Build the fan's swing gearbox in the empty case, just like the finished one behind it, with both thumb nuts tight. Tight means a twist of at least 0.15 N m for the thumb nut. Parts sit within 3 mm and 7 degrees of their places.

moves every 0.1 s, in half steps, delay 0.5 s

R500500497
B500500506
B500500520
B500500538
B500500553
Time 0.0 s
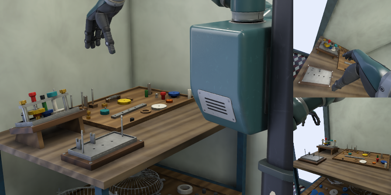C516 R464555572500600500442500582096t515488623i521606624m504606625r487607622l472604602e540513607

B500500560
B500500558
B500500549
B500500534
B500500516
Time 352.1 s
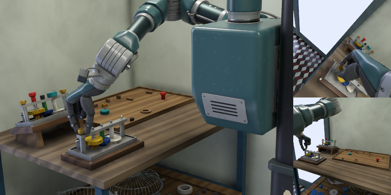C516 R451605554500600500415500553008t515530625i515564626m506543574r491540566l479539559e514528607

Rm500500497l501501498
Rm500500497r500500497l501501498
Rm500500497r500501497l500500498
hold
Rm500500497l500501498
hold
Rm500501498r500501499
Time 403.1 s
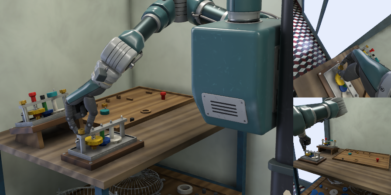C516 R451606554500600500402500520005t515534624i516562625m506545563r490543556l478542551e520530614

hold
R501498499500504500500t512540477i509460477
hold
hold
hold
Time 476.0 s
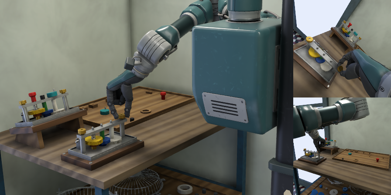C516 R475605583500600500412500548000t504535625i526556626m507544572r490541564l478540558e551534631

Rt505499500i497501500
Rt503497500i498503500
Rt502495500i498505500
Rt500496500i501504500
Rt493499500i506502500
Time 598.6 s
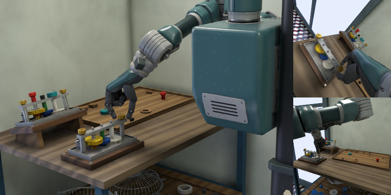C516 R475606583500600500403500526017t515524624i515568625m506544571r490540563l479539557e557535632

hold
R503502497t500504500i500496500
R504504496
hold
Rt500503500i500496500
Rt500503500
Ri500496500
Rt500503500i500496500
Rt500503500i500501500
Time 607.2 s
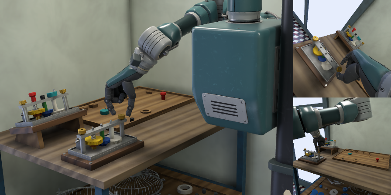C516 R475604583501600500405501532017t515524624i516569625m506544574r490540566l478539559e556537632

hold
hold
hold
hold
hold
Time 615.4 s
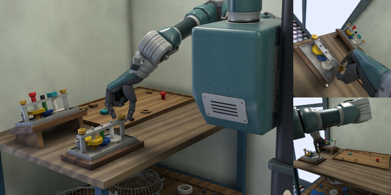C516 R475606583501600499407501537018t515523624i515570625m506543574r490541566l479539559e555538632

Rt500502499i500498499
Rt501509498i502491497m500500499r500500499l500500499
Rt501518495i502484494m500500497r500500497l500500497
Rt502520494i503481493
Rm500500497r500500497
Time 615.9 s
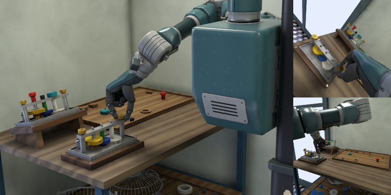C516 R475606583501600499407501537009t515529624i515562626m506543574r490541566l479539559e555538632

Rt501519494m500500497r500500497l501501498
Rm500500497l501501498
Rt501513496i502488496m500500497r500500497l501501498
Rt501512497i502489497m500500497r500501497l500500498
Ri502488496m500500497l500500498
Rt501508498i501492498m500500497r500501497l500500498
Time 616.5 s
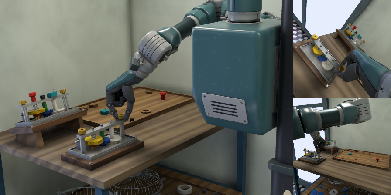C516 R475606583501600499407501537006t515530624i516560625m506544571r490541562l479539556e555538632

Rm500500497
Rr500501498l500501499
Rm500501498
hold
hold
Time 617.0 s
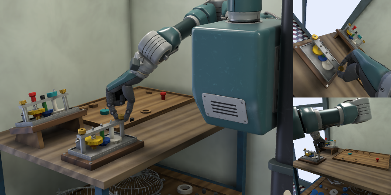C516 R475606583501600499407501537007t515530624i516561625m506544566r490541558l479540553e555538632

Rt500511497i501489496r500501499l500501499
Rt500513496i502487495
Rt500514496i502486495
hold
Rt501515495
Rt501516495i502485495
Rt502520493i504481493
R501498499500502500500t502522492i504478491
R500498500500508500500t502525491i504476490
R501500499500520500500t501519493i502481492
R503502500500532500500t501521492i503480491
R501502501501538501500t501523491i502478490
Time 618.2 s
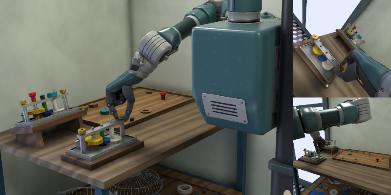C516 R475606583501600499407501537007t515530624i516560625m507545563r490543556l479542550e555538632

R503502503503542500500
R504500504501542499500
R507500504501538499500
R509498505501524499500
R510498506501510499500t497513494i503482491
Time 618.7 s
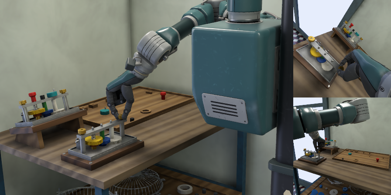C516 R475606582500600499413501549000t518536623i518556624m507545563r490543556l479542550e551538631

hold
Rt492487506i498508503m500499511r500497510l500497509
R511498502t491489507
R504498498r500498509
R497500495t491492505
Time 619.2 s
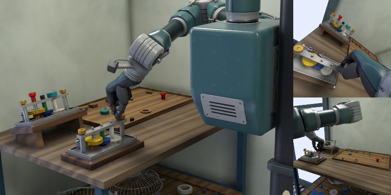C516 R474606582500600499432500574000t522548619i518550623m507545563r490543556l479542550e541539628

R494500492t491493503i501496499
R494496492t493501499i502487496m500500498r500500498l500500498
R495490493t496507496i503482493m500500497r500500497l501500497e496488496
R501500499t496507497i502485495m500500497 B500500500
Rm500500497r500500497l501501497
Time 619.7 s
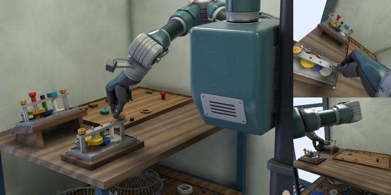C516 R473606583499600500433500575000t524549621i516557626m507544573r490540565l479539559e541538628

R501504499m500500497r500500497
Rt496507497m500500497l500500498
Rm500500497r500500497l500500498
R501498499t496505498i502490496m500500497l500500498
R500492497t496503499i502491497m500500497r500501497l500500498
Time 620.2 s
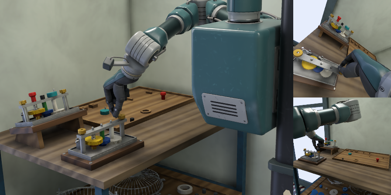C516 R472605582500600500433500575000t520546622i516554625m507544571r490540563l479539557e539537627

R501486496t495502499i501492497m500500497l500501498
R501482496i501493497r500501498
R500482497t496503499i501493498m500501498r500501499
R500490497t496503499i501494498m500501500r500501499l500501500
Rr500501500
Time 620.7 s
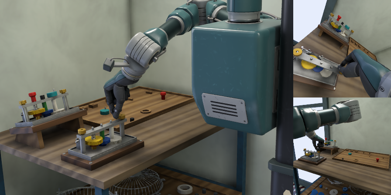C516 R472605582500600499433501575000t521547623i516554625m507544566r490540559l479540553e539537627

Rt497502499m500500501l500500501
Ri501494498m500499501r500500501
R501500499500496500500t497502499i501495498m500499501
R503500497500484500500t497495500i500502499m500499503r500499502l501499502
R506500500501474501500t496485501i499511500m500498504r500499504l500499503
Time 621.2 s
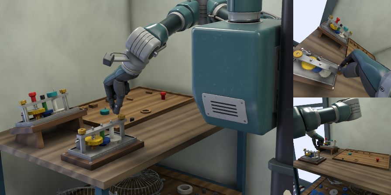C516 R472602582500600500433500575000t519545623i516554625m507545564r490542557l479541552e540535627

R507498501501470501500t497480501i499516500m500501506r500497505l501498504
R507498501500470500500t498484501m500500505l500499505
R506500500500468500500m499501504r500499503
R506500500500468500500r500500502
R506498500500470500500m500500502l500500502
R506498500500470500500r500501502
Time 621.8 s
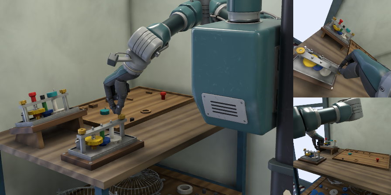C516 R473602582500600500426500567000t517540623i516556625m507543567r490541559l479540554e543536628

R504498498500468500500
R504498498501472501500m500500501
hold
R500498497500496500500
R500500497
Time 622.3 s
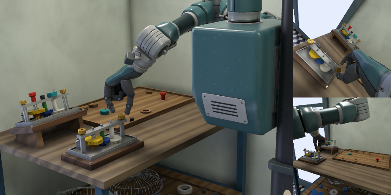C516 R475602583500600500410500543018t515524624i515570625m506544573r490539564l479539559e553537632

hold
hold
hold
R500502497
R498508496
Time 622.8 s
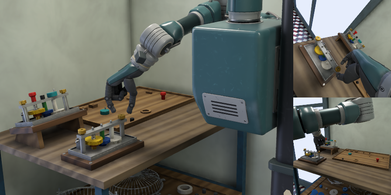C516 R475602583500600501403500525018t515524624i515570625m507544574r490540566l479539560e559537633

R498512496
R500512497
R500512497
R503510497
R503508497
R501506499
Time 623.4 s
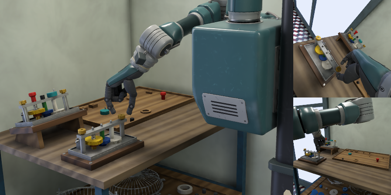C516 R475603583500600500403500525018t515524624i515570625m507544574r490540566l479539560e559538633

hold
hold
hold
hold
hold
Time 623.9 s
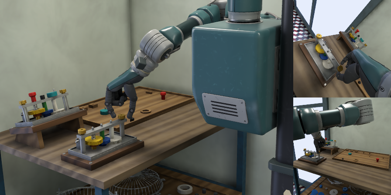C516 R475606583500600500403500525018t515524624i515570625m507544574r490540566l479539560e558540633

hold
R500500497t500505500i499496500
hold
R498502496t500505500i500496500
Rt500505500i500495500
R500500497t500504500i500495500
Rt500499500i500495500
Ri500495500
Rt500503499i500498499
Rt501509498i501493498m500500499r500500499l500500499
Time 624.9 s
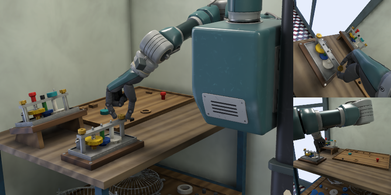C516 R475606583500600500403500525012t515528624i515567625m507544574r490540566l479539560e558540633

Rt501515496i502488496m500500497r500500497l500500497
Rt502518495i503485495
Rt501516495m500500497r500500497l501500497
Rm500500497r500500497l501501497
Rm500500497
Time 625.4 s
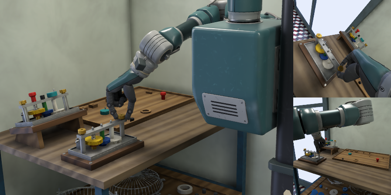C516 R475606583500600500403500525009t515529624i515562625m507544574r490540566l479539560e558540633

Rm500500497r500500497l500500498
Rm500500497r500500497l500500498
Rt502515496i501487495m500500497l500500498
R500498497500508500500t502513496i501489496m500500497r500501497l500501498
R501498496500516500500t502512497i501490497m500500497l500501498
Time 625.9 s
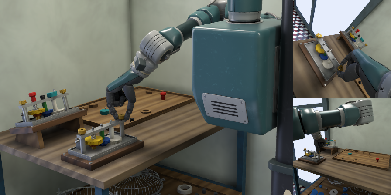C516 R475606583500600500403500525006t515531624i517561625m507544570r490540561l479540555e558540633

R500500494500518500500t501511497i501491497m500500497
R498500496500516500500t502510497m500501498r499501499l500501499
R500498497500510500500i501492498
Rt504510498r499502499
hold
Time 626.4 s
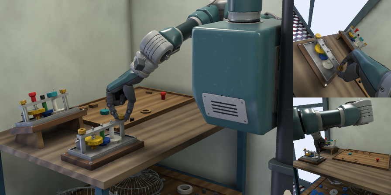C516 R475606583500600500404500529007t515531624i516561625m507544565r491541558l479540552e558540633

hold
hold
R500500497500508500500
R500500497500516500500
R501500496500520500500t504509498
R501498496501518501500t505509498i501493498
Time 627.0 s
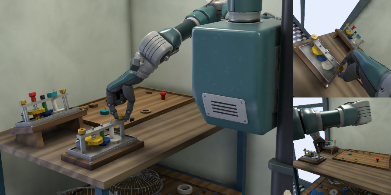C516 R475606583500600500408500538008t513530624i516561625m507545563r490543556l478542551e555540633

hold
R500500497500504500500
hold
hold
R501498499501508499500
